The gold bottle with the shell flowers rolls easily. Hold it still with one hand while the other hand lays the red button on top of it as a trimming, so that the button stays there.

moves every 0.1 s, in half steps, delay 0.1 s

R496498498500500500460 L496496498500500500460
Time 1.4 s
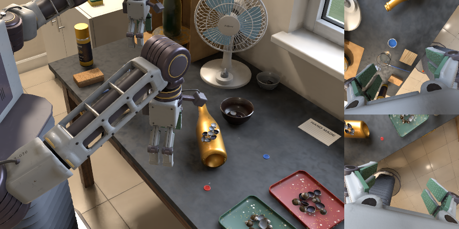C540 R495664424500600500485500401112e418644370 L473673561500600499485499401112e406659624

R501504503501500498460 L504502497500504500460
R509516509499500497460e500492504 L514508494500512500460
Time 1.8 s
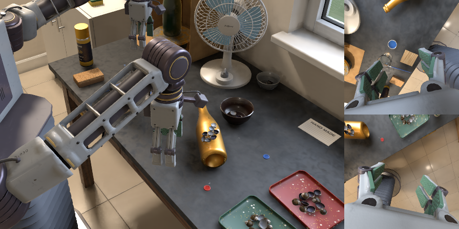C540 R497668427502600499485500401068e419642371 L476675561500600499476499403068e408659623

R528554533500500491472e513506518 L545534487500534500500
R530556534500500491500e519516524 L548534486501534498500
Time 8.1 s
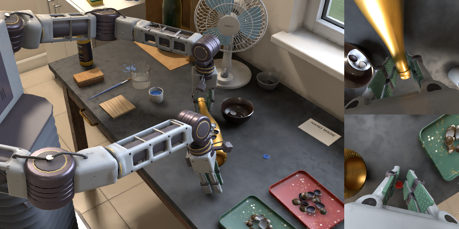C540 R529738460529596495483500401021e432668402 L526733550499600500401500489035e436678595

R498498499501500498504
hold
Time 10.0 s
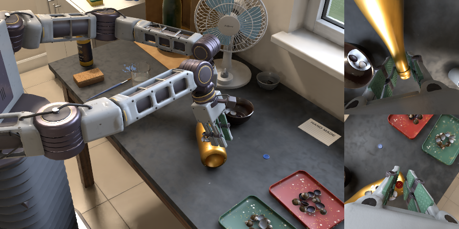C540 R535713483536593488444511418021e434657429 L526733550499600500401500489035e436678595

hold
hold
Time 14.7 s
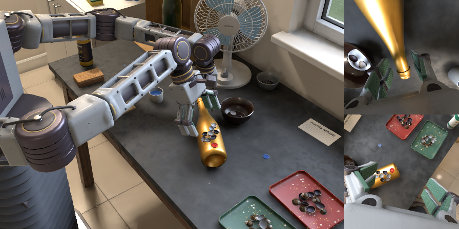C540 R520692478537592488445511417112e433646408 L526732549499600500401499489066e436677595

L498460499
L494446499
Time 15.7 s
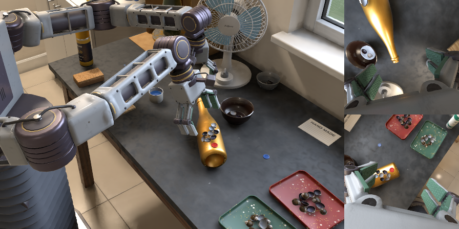C540 R519692479537592488445511417112e433646409 L516705549500600501401500489112e433670602

L489486499
hold
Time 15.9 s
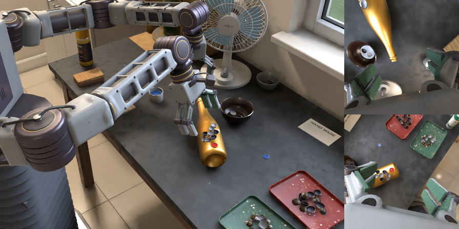C540 R519692478537592488445511417112e433646409 L515703549500600501401500489112e433669602

hold
hold
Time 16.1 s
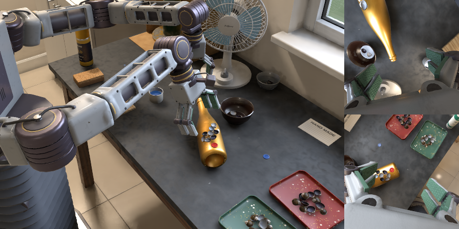C540 R519692479537592488445511417112e433646409 L515703549499600501401500489112e433669602

hold
hold
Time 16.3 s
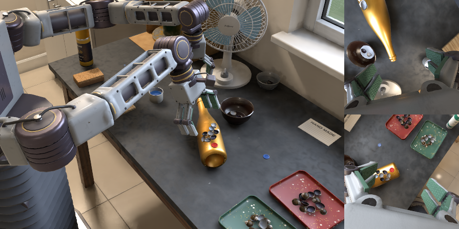C540 R519692479537592488445511417112e433646409 L515703549499600501401499489112e433669602

hold
hold
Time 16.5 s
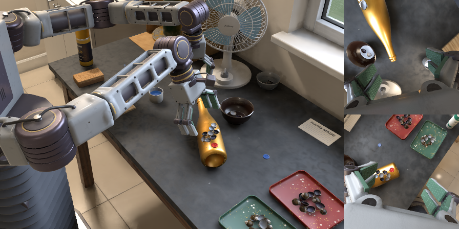C540 R519692479537592488445511417112e433646409 L515703549499600501401499489112e433669602

hold
hold
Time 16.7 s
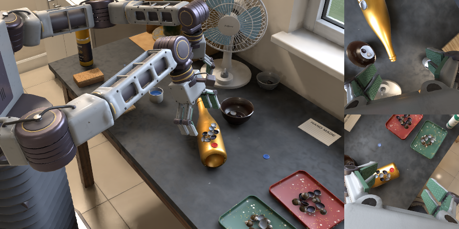C540 R519692479537592488445511417112e433646409 L515703549499600501401499489112e433669602

done
